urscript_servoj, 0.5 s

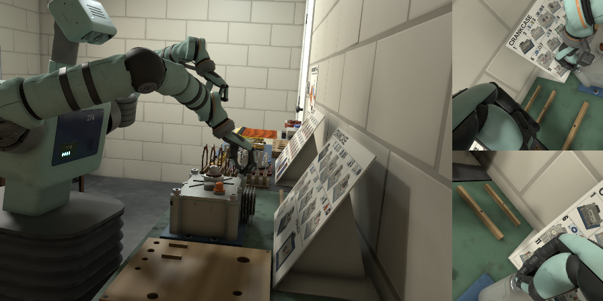R joints 127 10 -97 75 101 -72 106, 494 197 983, 1 1 -100, 97 24 1, 0, tips 15 38 101, 16 44 103, 3 51 105. L joints 86 129 -49 128 139 -78 41, 361 362 1143, 0 0 -100, -98 19 0, 0, tips 18 -37 67, 14 -40 105, 5 -37 62. Torso joints 202. Camera 741 -872 1241, -26 95 -18, 96 28 6
servoj([2.2165, 0.1684, -1.6977, 1.3161, 1.7588, -1.2548, 1.8555]) # right
rq_move(255) # right
set_thumb([0.015, 0.038, 0.101]) # right
set_index([0.016, 0.044, 0.103]) # right
set_middle([0.003, 0.051, 0.105]) # right
servoj([1.5023, 2.2570, -0.8509, 2.2398, 2.4192, -1.3534, 0.7139]) # left
rq_move(255) # left
set_thumb([0.018, -0.037, 0.067]) # left
set_index([0.014, -0.040, 0.105]) # left
set_middle([0.005, -0.037, 0.062]) # left
set_torso([0.202])

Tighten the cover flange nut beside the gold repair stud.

servoj([2.2146, 0.1609, -1.7005, 1.3073, 1.7666, -1.2626, 1.8491]) # right
set_thumb([0.015, 0.054, 0.094]) # right
set_index([0.017, 0.031, 0.097]) # right
set_middle([0.004, 0.040, 0.101]) # right
servoj([1.5031, 2.2589, -0.8565, 2.2386, 2.4177, -1.3483, 0.7076]) # left
